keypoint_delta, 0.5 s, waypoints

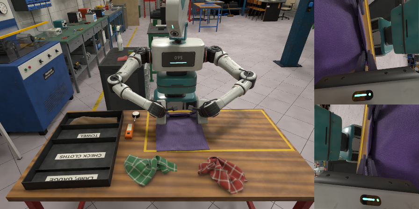R 45 685 969, 25 64 73, -1 76 -65, 8. L 199 685 968, -20 63 75, 2 -76 65, 8. Base. Camera 1535, -1 53 85, 100 2 0

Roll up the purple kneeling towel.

R498516486501477513502474524 L500517485500475515501473526 B500500500
